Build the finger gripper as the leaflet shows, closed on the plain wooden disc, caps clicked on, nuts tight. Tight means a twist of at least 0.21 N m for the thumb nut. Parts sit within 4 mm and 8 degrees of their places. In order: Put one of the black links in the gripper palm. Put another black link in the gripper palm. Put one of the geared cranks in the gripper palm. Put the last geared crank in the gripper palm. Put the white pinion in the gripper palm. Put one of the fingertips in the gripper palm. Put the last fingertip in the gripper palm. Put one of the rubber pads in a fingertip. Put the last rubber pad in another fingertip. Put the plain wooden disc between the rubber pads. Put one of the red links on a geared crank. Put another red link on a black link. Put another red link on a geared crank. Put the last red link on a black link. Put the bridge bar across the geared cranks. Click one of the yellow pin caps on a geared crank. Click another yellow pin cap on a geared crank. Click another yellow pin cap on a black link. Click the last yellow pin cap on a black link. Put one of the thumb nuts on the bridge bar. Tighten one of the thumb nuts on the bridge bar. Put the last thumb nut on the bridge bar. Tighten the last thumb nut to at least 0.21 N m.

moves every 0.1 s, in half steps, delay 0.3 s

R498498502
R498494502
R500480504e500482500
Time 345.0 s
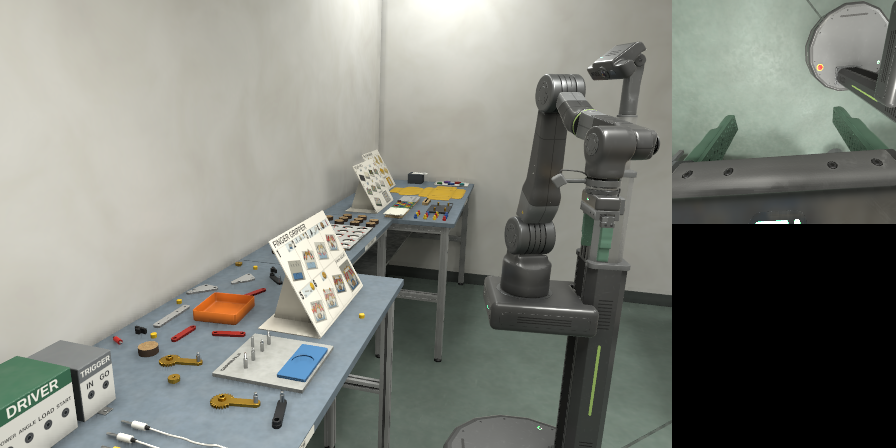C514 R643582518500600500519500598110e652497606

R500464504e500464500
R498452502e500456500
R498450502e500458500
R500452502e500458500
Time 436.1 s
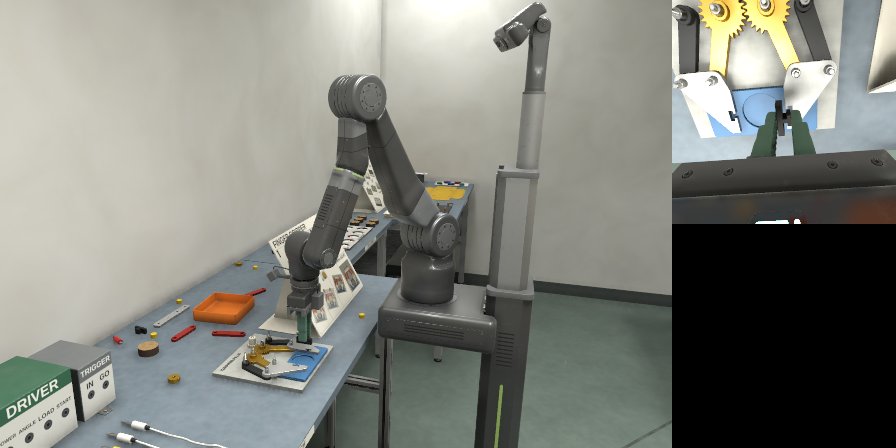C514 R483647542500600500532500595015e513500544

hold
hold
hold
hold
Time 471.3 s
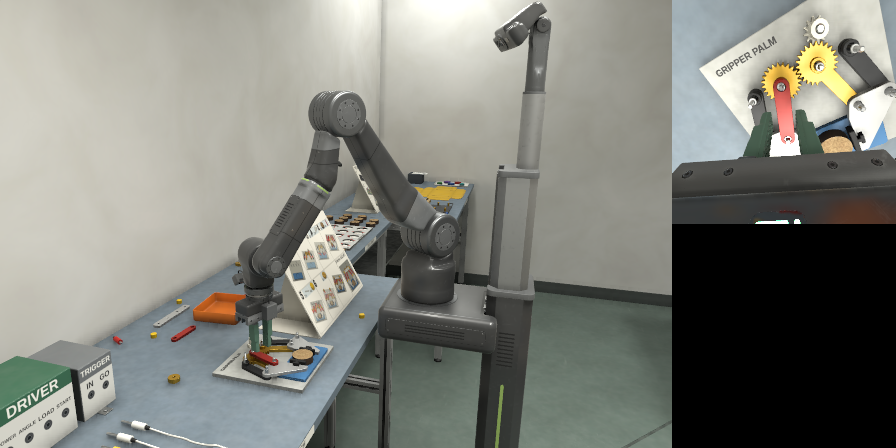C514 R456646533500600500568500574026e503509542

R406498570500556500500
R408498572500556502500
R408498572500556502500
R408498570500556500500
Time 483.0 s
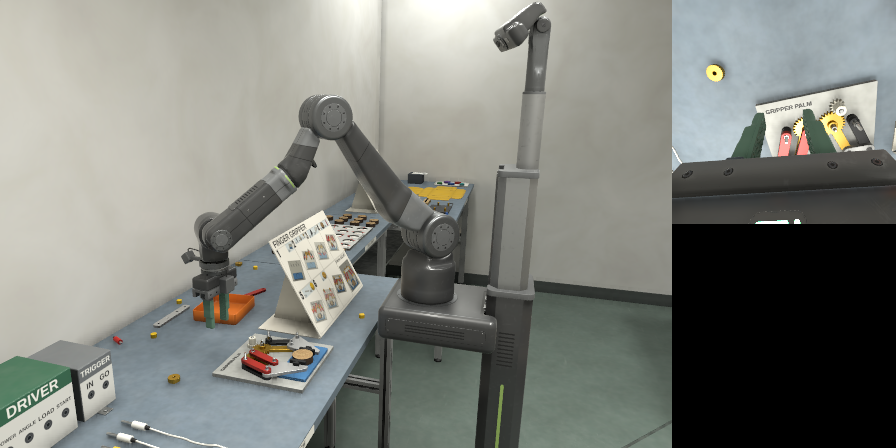C514 R430634537500600500544501590042e494512551

R479502624502462502500
R501502626502462502500
R519504625500462502500
R533504624500462500500
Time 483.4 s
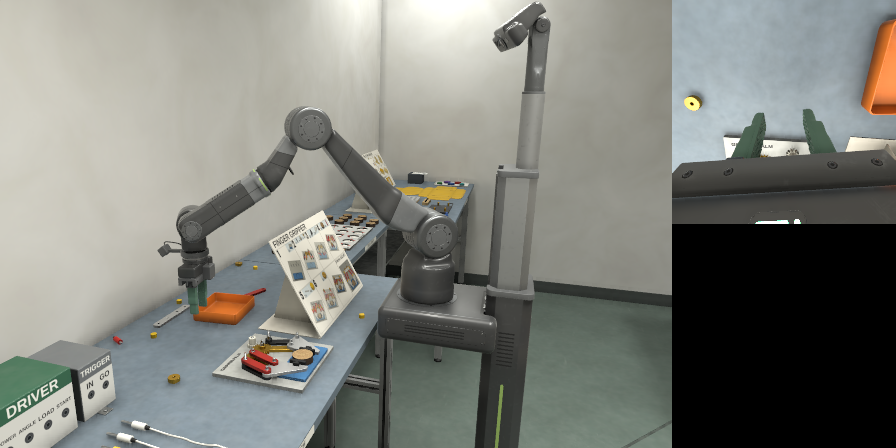C514 R413634559501600499516501599042e485518563

R541506621502462500500
R546508618502462502500
R550510618500462500500
R550510618500462500500
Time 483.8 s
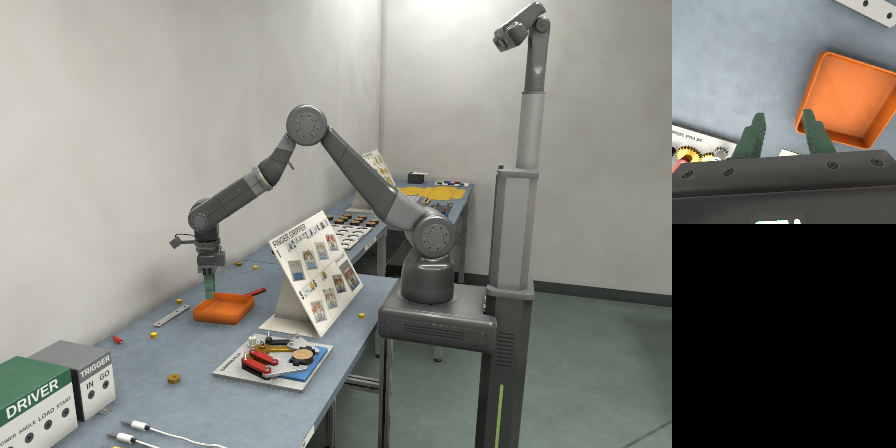C514 R415635590500600499483501599042e484516578

R550514616502462500500
R544518617502462500500
R538524617500462500500
R526532616500464500500
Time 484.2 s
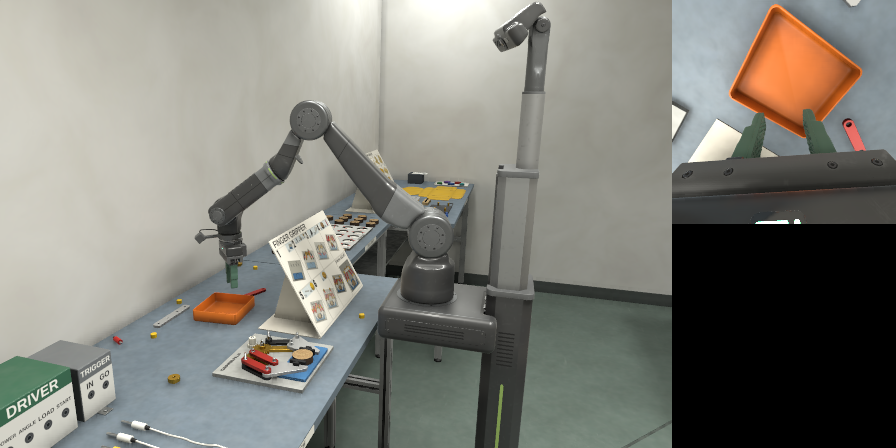C514 R425638616500600499455501589042e487514592

R517542609502468500500
R507546576502476500500
R502542542502486500500
R501524516
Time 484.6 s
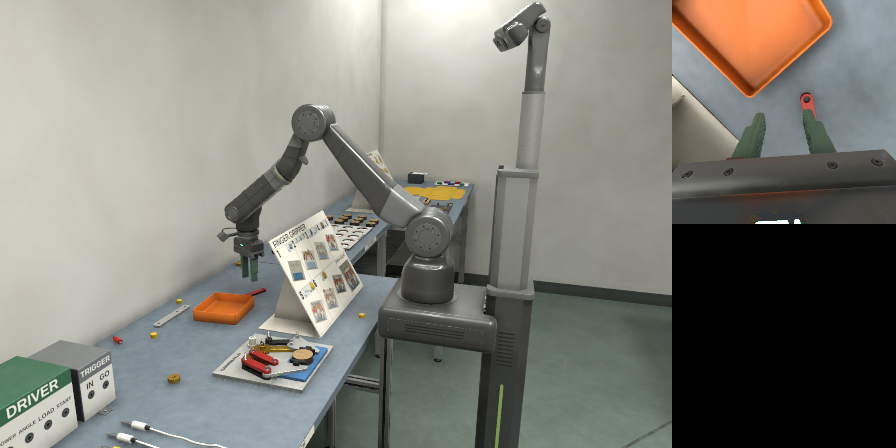C514 R432642639500600499434501575042e487518608

hold
R502498496500500502500
hold
hold
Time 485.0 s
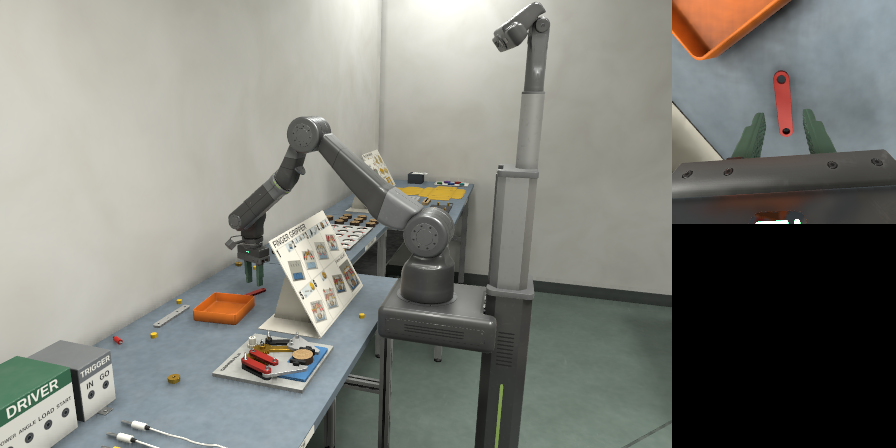C514 R434652654501600500423501564042e483525616

R500498500
hold
R500510500
R500530498
R500540498500502500500
R502534498
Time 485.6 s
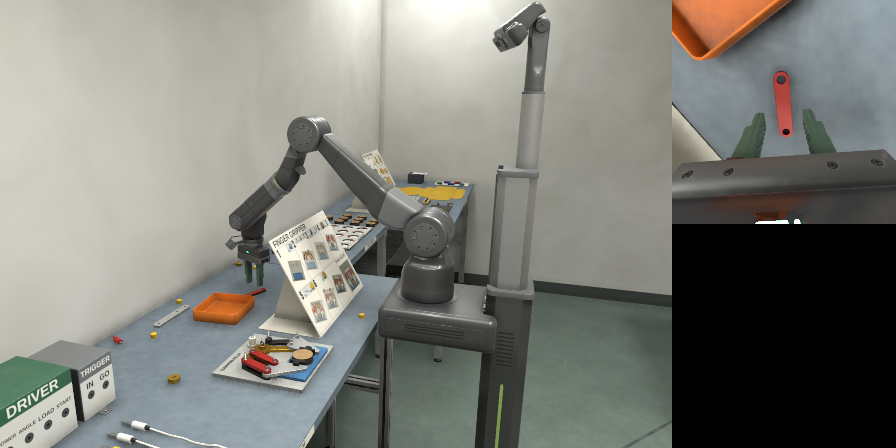C514 R434652654500600500423500564042e484525616

R502520500
R502508500
hold
R502498498500500500460
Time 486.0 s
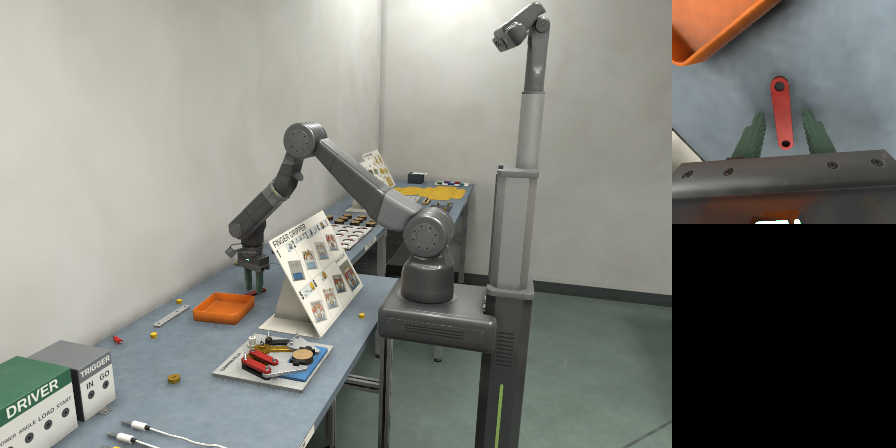C514 R433659654500600500424500565042e481530617

R502498498500500500460
R502498500500500500460
hold
R502498500500500500479
R500500498
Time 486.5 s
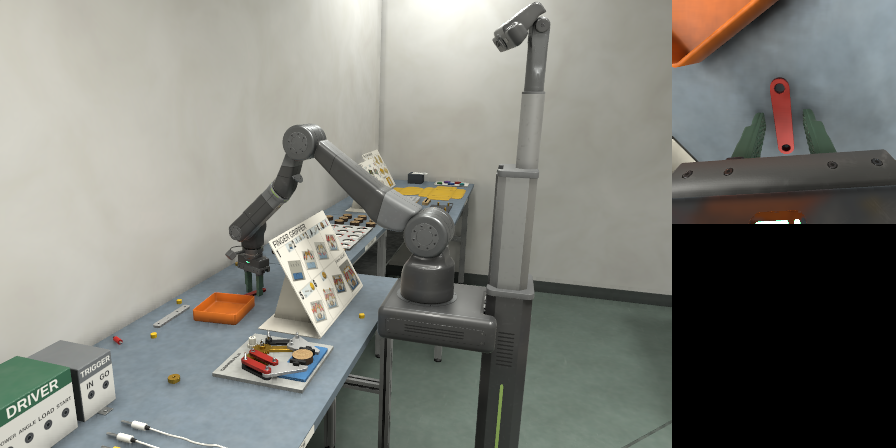C514 R433661654500600500424500565042e480531617

hold
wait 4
R502466498
R497432494
R481414471502510500500
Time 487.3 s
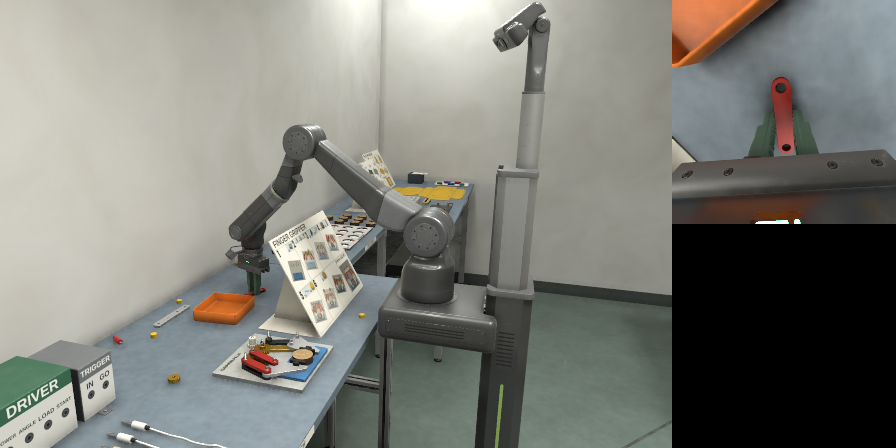C514 R433661654500600499424500565019e480531617

R461420443500520500500
R443446419500526500500
R435476403500532500500
R435494395500534500500
